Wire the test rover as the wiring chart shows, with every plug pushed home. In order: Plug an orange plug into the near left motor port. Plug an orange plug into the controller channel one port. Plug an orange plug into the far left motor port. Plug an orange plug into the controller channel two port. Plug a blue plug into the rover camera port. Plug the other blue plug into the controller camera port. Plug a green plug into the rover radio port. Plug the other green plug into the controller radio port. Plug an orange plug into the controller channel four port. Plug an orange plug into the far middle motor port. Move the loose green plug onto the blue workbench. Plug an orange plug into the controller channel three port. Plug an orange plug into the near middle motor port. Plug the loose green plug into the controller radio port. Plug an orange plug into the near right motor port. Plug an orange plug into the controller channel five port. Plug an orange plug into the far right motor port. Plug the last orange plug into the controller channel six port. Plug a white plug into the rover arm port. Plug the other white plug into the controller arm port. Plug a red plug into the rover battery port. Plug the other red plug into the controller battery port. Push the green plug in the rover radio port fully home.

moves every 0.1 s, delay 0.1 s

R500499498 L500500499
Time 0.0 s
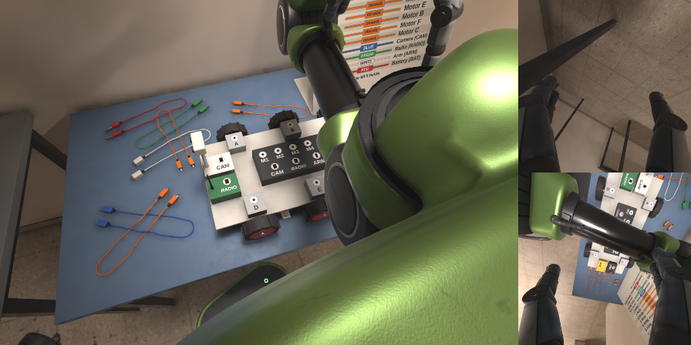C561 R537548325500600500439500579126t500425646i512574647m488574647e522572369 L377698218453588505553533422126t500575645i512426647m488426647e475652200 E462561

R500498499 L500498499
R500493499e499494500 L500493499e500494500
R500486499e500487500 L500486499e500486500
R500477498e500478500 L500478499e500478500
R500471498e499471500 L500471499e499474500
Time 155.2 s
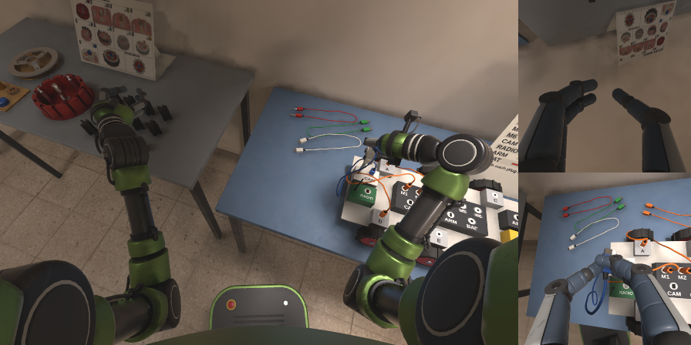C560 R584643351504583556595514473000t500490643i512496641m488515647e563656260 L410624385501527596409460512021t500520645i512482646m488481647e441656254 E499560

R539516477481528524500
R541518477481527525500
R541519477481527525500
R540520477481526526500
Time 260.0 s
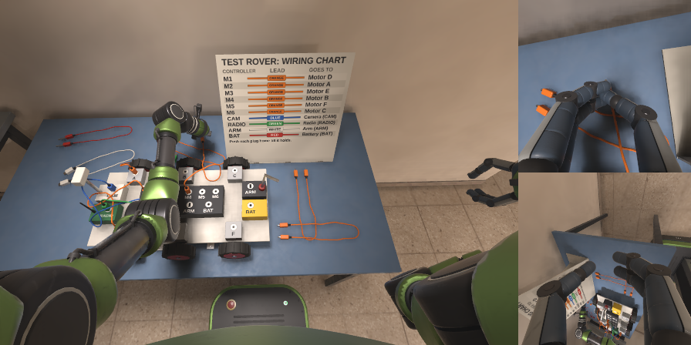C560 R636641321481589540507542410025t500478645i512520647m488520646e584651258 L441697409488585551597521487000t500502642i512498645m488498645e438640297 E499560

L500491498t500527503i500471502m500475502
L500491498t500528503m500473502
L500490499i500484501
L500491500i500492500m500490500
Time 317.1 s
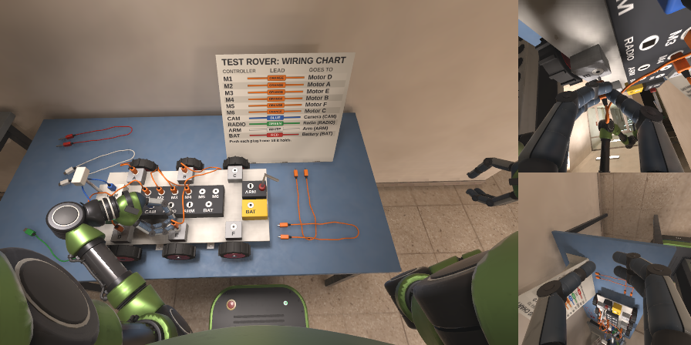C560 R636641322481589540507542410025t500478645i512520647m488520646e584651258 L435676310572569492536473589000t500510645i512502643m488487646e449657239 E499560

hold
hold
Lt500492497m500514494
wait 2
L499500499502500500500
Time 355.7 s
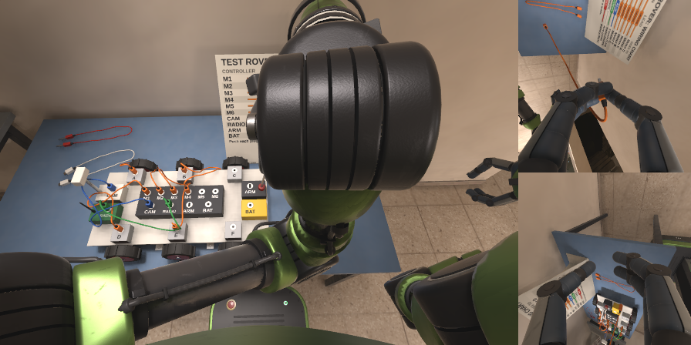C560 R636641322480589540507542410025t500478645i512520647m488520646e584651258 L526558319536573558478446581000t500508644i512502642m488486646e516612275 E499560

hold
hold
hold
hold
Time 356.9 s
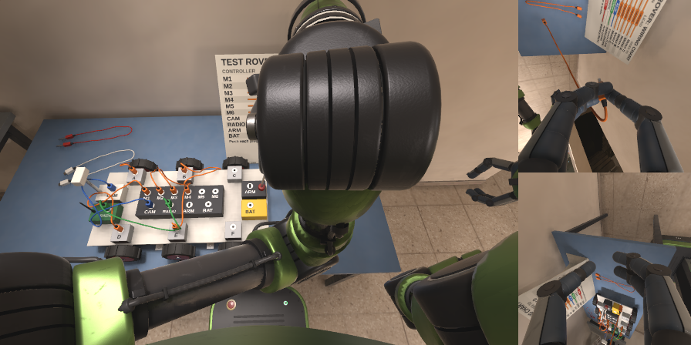C560 R636641322480589540507542410025t500478645i512520647m488520646e584651258 L526558319536573558478446581000t500508644i512502642m488486646e516612275 E499560

hold
Li500509495m500527485
hold
hold
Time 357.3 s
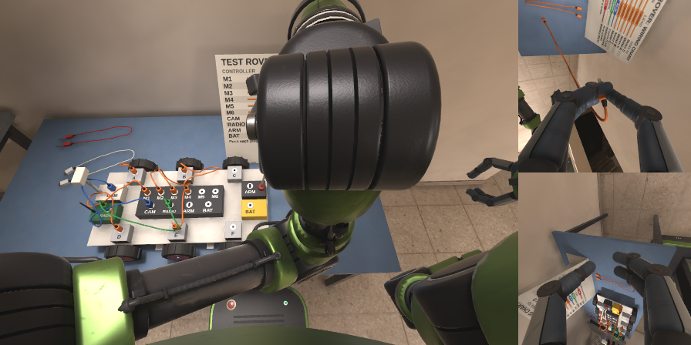C560 R636641322481589540507542410025t500478645i512520647m488520646e584651258 L526558319536573558478446581000t500508644i512503642m488487646e516612275 E499560

hold
hold
hold
hold
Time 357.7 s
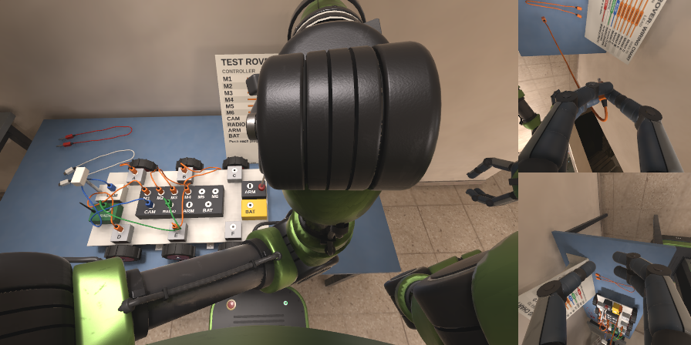C560 R636641322480589540507542410025t500478645i512520647m488520646e584651258 L526558319536573558478446581000t500509644i512503642m488487646e516612275 E499560

hold
hold
hold
hold
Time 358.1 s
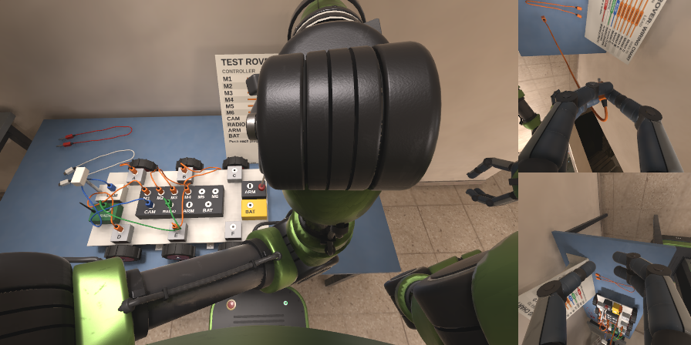C560 R636641322480589540507542410025t500478645i512520647m488520646e584651258 L526558319536573558478446581000t500509644i512503642m488487646e516612275 E499560

L501500498500501500500
L504500497500502500500
L510501496500504501500
L516501494500507501500
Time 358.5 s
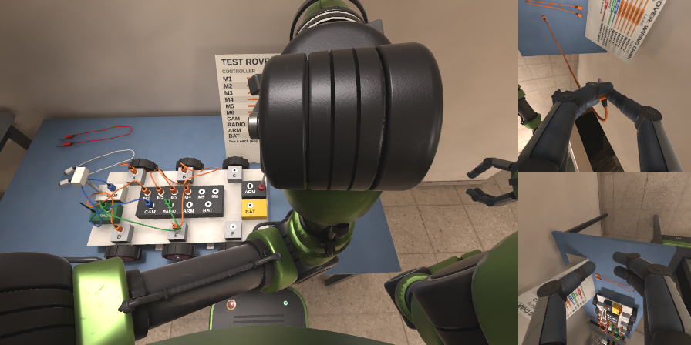C560 R636641322481589540507542410025t500478645i512520647m488520646e584651258 L527558319537573558480446582000t500509644i512503642m488487646e517613275 E499560

L523501493500511502500
L528502491500514503500
L534503490500517504500
L538504489500520504500
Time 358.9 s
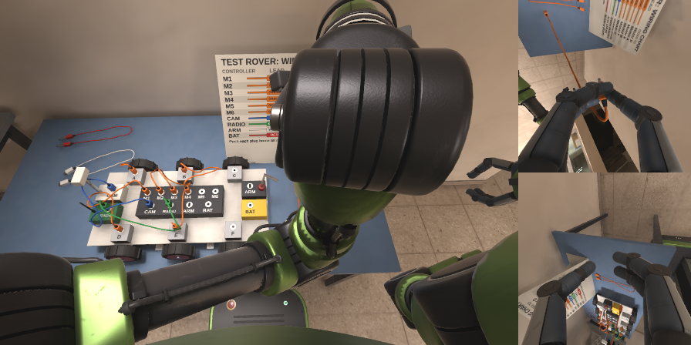C560 R636641322481589540507542410025t500478645i512520647m488520646e584651258 L535559317541574553491445583000t500509644i512503642m488487646e517613274 E499560

L542504488499521503500
L543505487498522502500
L544506486497521501500
L545507486497521500500
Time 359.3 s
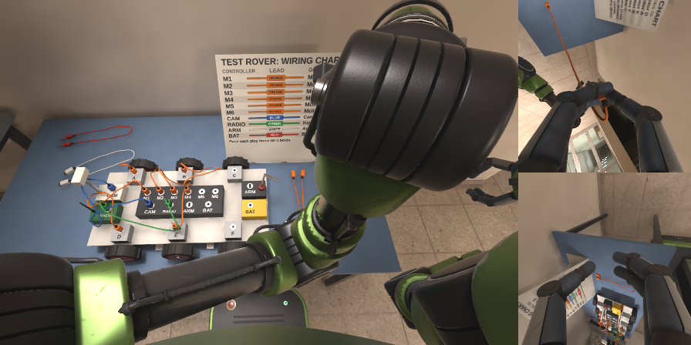C560 R636641322481589540507542410025t500478645i512520647m488520646e584651258 L549561313549576542512446584000t500509644i512503642m488487645e516613274 E499560

L544507486496521499500
L543506486496520497500
L540506487496519495500
L537509488496517493500
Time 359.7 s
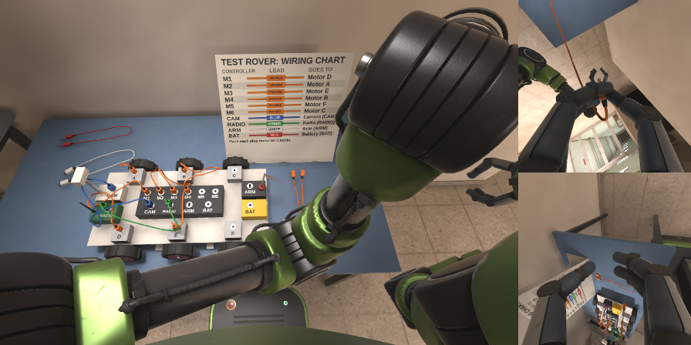C560 R636641322481589540507542410025t500478645i512520647m488520646e584651258 L563563309557578527530450581000t500509644i512503642m488487645e516614275 E499560

L532516490496516492500
L525527491496514492500
L514543494497511494500
L503558497497507496500
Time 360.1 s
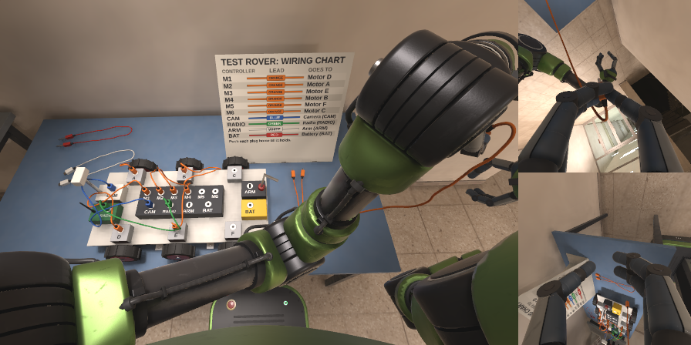C560 R636641322480589540507542410025t500478645i512520647m488520646e583651258 L574569306566574513540450577000t500509644i512503642m488487645e512618276 E499560

L490569498499504498500
L478573498501503498500
L464573499500502497500
L452570501498502496500
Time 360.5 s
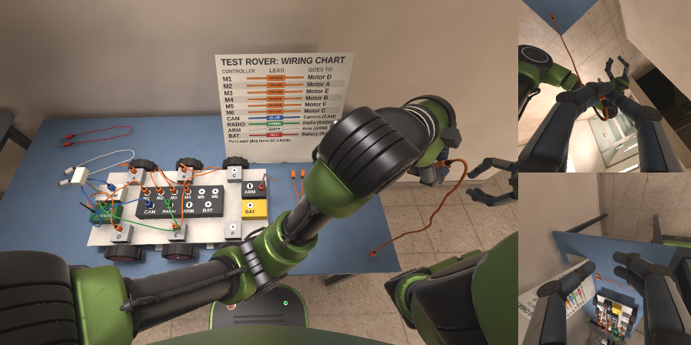C560 R636641322480589540507542410025t500478645i512520647m488520646e584651258 L570594305569572509543450575000t500509644i512503642m488487645e491640269 E499560

L441564503493504496500
L435559503488506497500
L431553505483508498500
L430550506479509499500
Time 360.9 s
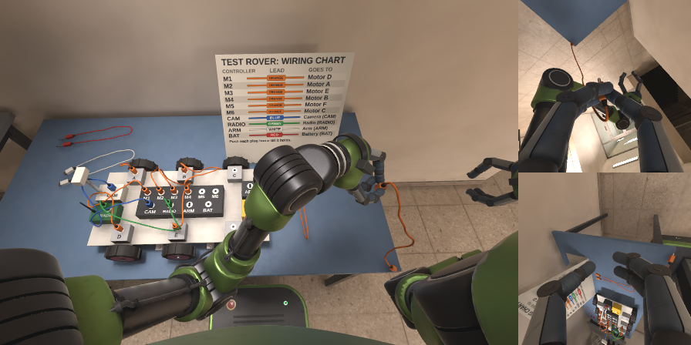C560 R636641322480589540507542410025t500478645i512520647m488520646e584651258 L551614306572570497545456578000t500509644i512503642m488487645e465653262 E499560

L427545505478509500500
L424541504478507501500
L421538502480504500500
L419537502482499499500
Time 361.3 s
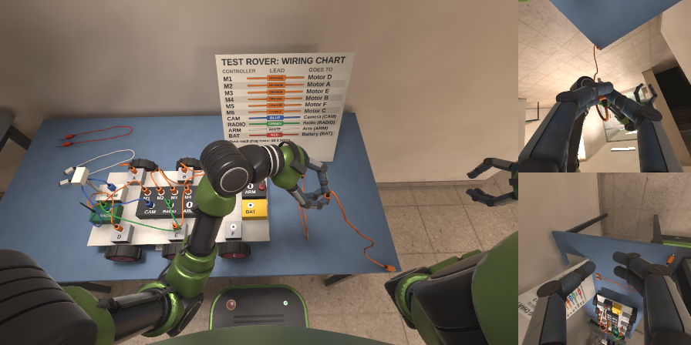C560 R636641322480589540507542410025t500478645i512520647m488520646e584651258 L531626308571567477551473582000t500509644i512503642m488487645e452656256 E499560

L419540503484492498500
L421542504486484499500
L426546504489475500500
L432550503492468503500
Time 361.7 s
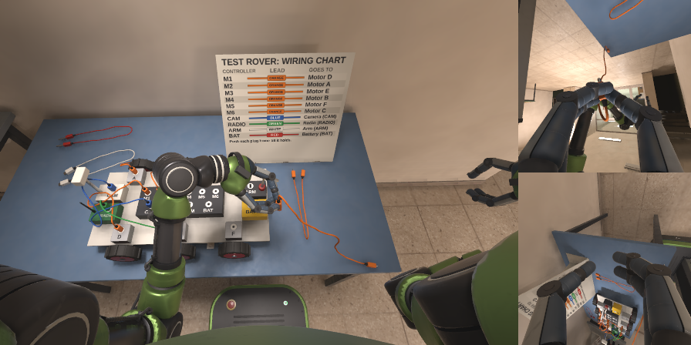C560 R636641322480589540507542410025t500478645i512520647m488520646e584651258 L505639310575560473542487590000t500509644i512503642m488487645e443657242 E499560

L440555502495463508500
L447559500498461513500
L456559496501464516500
L464556492503468516500
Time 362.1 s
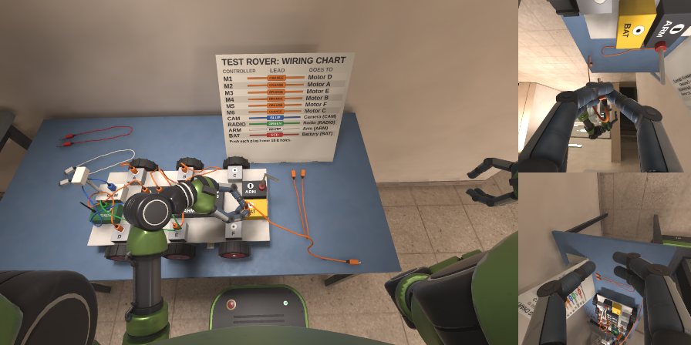C560 R636641322480589540507542410025t500478645i512520647m488520646e584651258 L485659312575567504499495600000t500509644i512503642m488487645e444651210 E499560

L475547491505476514500
L484538492507482511500
L492528495507488508500
L496520497506492505500
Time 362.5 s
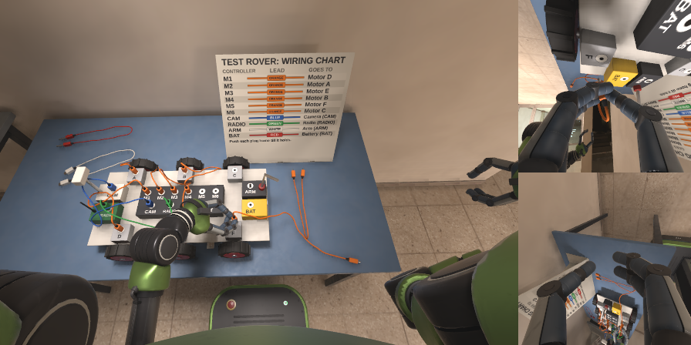C560 R636641322480589541507542410025t500478645i512520647m488520646e584651259 L478672310563574523478489597000t500509644i512503642m488487645e440644196 E499560

L499512499505495503500
L500507499503497502500
hold
L499501500501499501500
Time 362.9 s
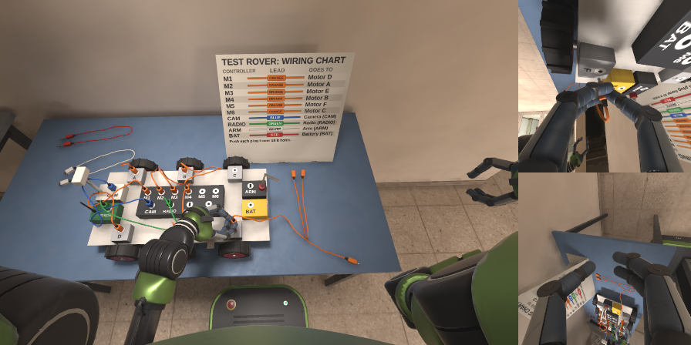C560 R636641322480589540507542410025t500478645i512520647m488520646e584651259 L478676309559575530473483595000t500509644i512503642m488487645e433640191 E499560

L499500500
hold
hold
hold
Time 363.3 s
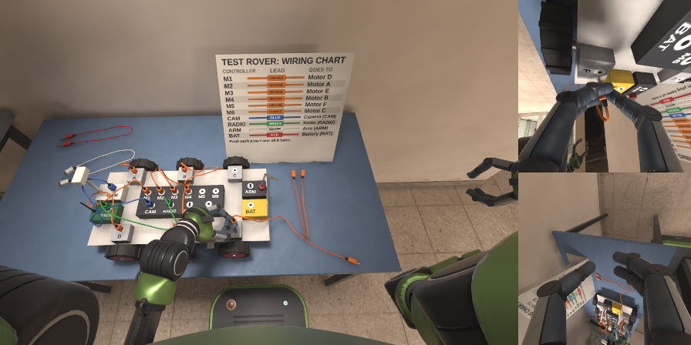C560 R636641322481589540507542410025t500478645i512520647m488520646e584651259 L478676310558575531473483595000t500509644i512503642m488487645e432640191 E499560

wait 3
L498501498505500501500
L497502497510500503500
L497504496512500503500
L497504496511500503500
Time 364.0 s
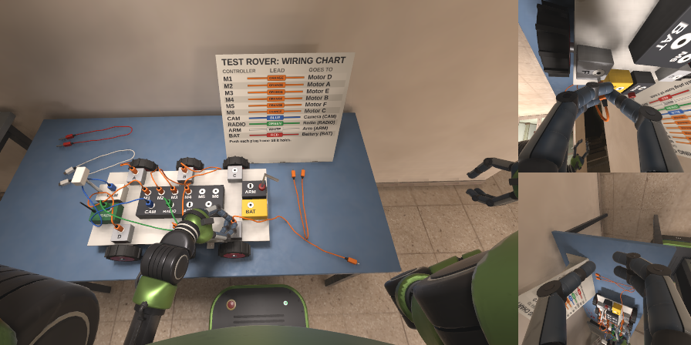C560 R636641322480589540507542410025t500478645i512520647m488520646e584651258 L477677309557574535473477593000t500509644i512503642m488487645e431639190 E499560

L498505497
L499505497504500501500
L499507499
L500508499t500481491m500526486
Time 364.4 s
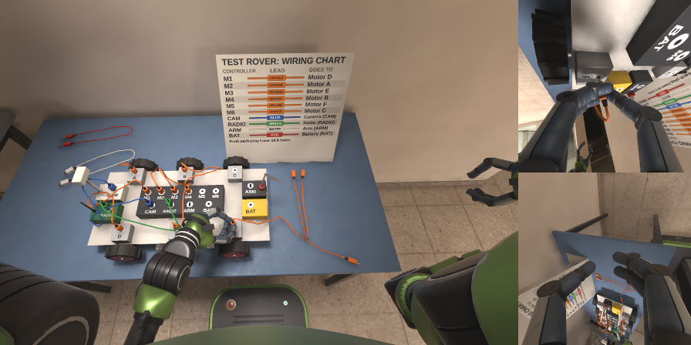C560 R636641322481589541507542410025t500478645i512520647m488520646e584651259 L477678309555572541473469591000t500509644i512503642m488487645e427636187 E499560

L500509500
L500510499
L500510500
L499511499
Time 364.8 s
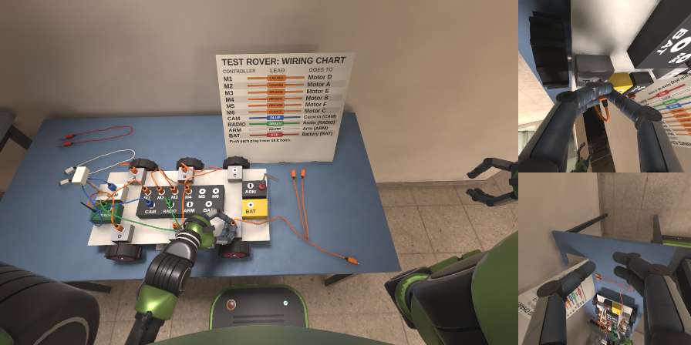C560 R636641322481589541507542410025t500478645i512520647m488520646e584651259 L477680309556572542473468591000t500509644i512503642m488487645e427636188 E499560

hold
hold
hold
L500506500
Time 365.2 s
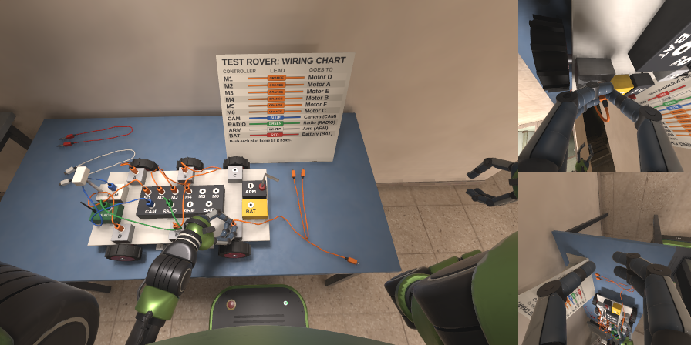C560 R636641322481589541507542410025t500478645i512520647m488520646e585651259 L477681309556572542473468591000t500509644i512503642m488487645e427636188 E499560

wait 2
L500502500
L500498500t500485493i500506496m500520491
L500497500t500495498i500502499m500507498
Lt500501500i500499500m500499500
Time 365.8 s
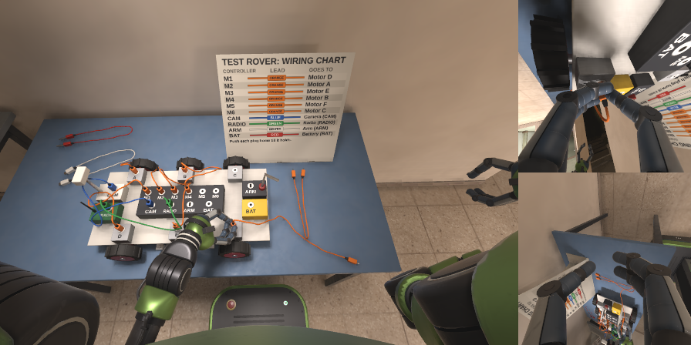C560 R636641322481589540507542410025t500478645i512520647m488520646e585651259 L477680309555572541473469591000t500509645i512503642m488487645e427636187 E499560

Lt500502500i500498500m500499500
Lt500503500i500497500m500498500
Lt500504500i500496500m500497500
Lt500508500i500486503m500492500
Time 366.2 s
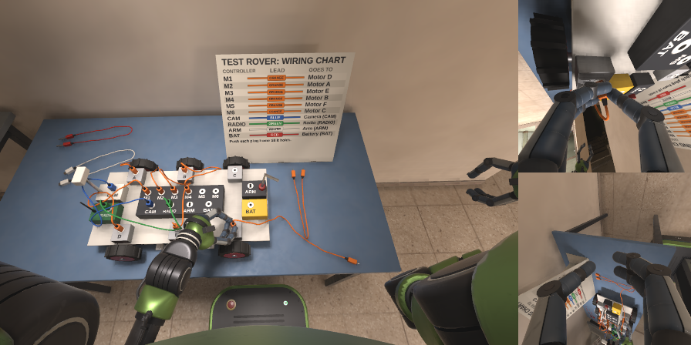C560 R636641322481589541507542410025t500478645i512520647m488520646e584651259 L477680309555572541473469591004t500513645i512500642m488484646e427636188 E499560

Li500483504m500494501
Li500480505m500497501
Lt500502501i500479505m500502501
Li500492502m500503500
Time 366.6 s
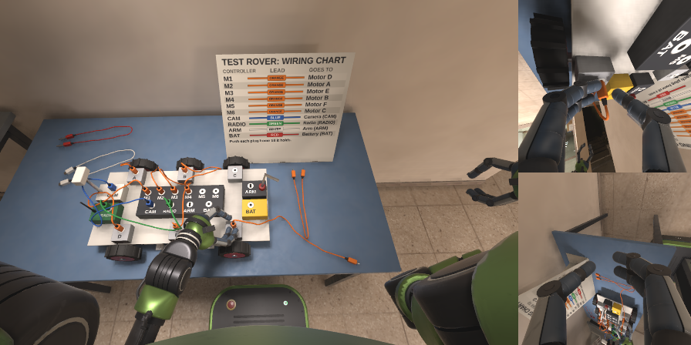C560 R636641322481589540507542410025t500478645i512520647m488520646e585651259 L477680309555572541473469591021t500519645i512484646m488479647e427636187 E499560

L499496499i500500501
L497491498i500501500
L495480496i500501500
L495470495500500499500
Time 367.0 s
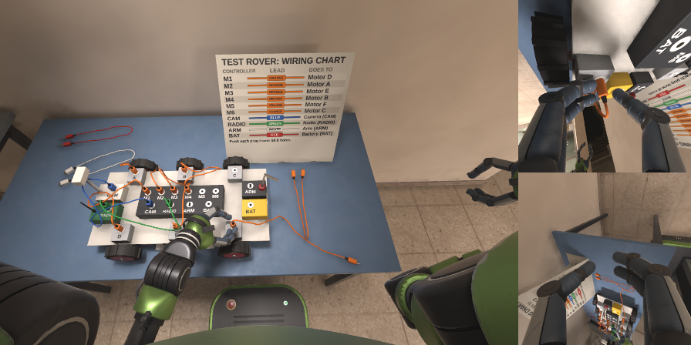C560 R636641322481589540507542410025t500478645i512520647m488520646e584651258 L477677308555572541473469591022t500520646i512481647m488481647e427636187 E499560

L507461499500503495500i500501500
L522458505499506489500
L537465505492507481500
L545476501483506475500
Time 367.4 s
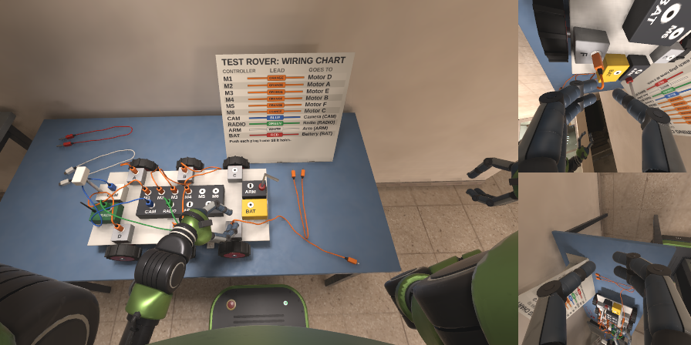C560 R636641322481589541507542410025t500478645i512520647m488520646e584651259 L480667309561569539474471592021t500520646i512481647m488481647e429636187 E499560

L547487496474504472500
L546494493469502472500
L544498492466501475500
L541500492464500478500t500504500i500496500m500496500
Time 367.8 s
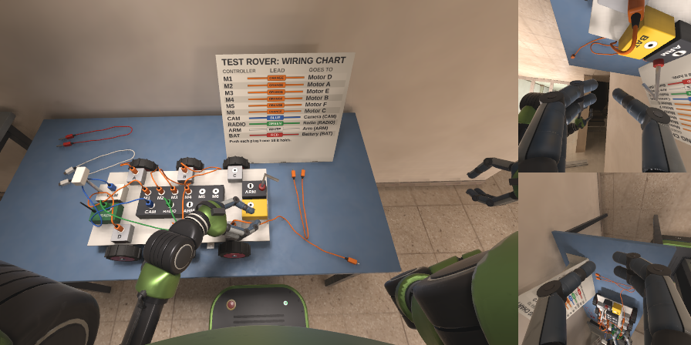C560 R636641322481589540507542410025t500478645i512520647m488520646e584651258 L496662307581555519474505597021t500520646i512482647m488481647e429643197 E499560

L538502492462500481500t500512500i500487500m500488500
L536503493460499483500t500514500i500486500m500486500
L534504493459499486500
L533505493459498489500
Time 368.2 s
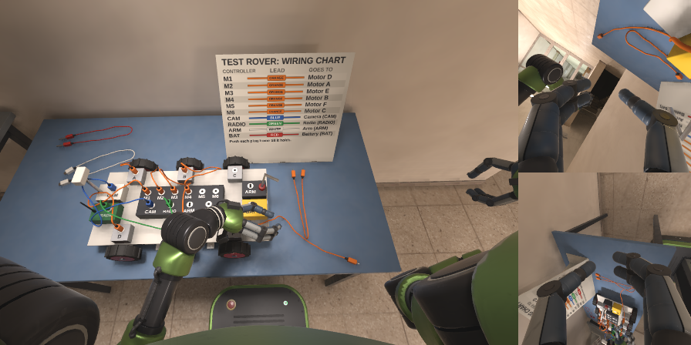C560 R636641322481589540507542410025t500478645i512520647m488520646e584651258 L510662304593538497480554582046t500533646i512469647m488469647e431651213 E499560

L531506493458497493500
L531507493458497496500
L531507493458496499500
L531507492458496502500
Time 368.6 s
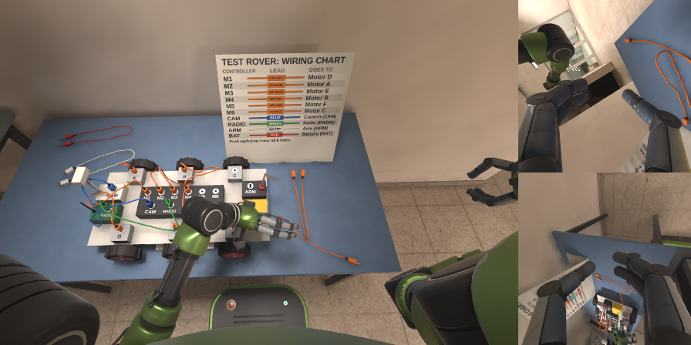C560 R636641322481589540507542410025t500478645i512520647m488520646e584651258 L519664302595528486483584552050t500534646i512467647m488467647e433654222 E499560

L532508491458495505500
L534509491459495507500
L536511490460494510500
L537513490460493513500
